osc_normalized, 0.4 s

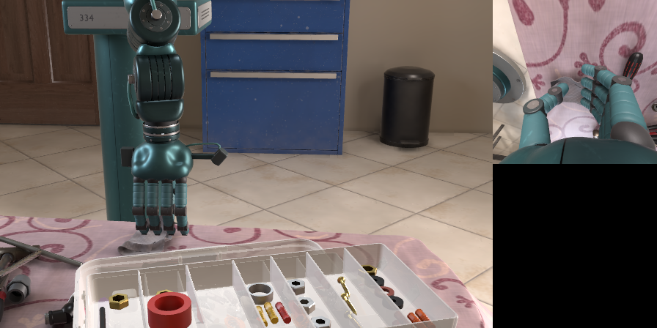R 631 213 465, 1 1 -100, 100 0 1, 20, tips 0 -20 144, 35 18 146, 12 18 146, -12 18 147, -35 18 146. Camera 1595 414 886, -95 -6 -31, -7 100 0

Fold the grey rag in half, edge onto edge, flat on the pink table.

[0.002, -0.006, -0.127, 0.000, 0.000, 0.000, 0.68, 0.000, 0.000, 0.000, 0.000, 0.000, 0.000, 0.000, 0.000, 0.000, 0.000, 0.000, 0.000, 0.000, 0.000, 0.000]
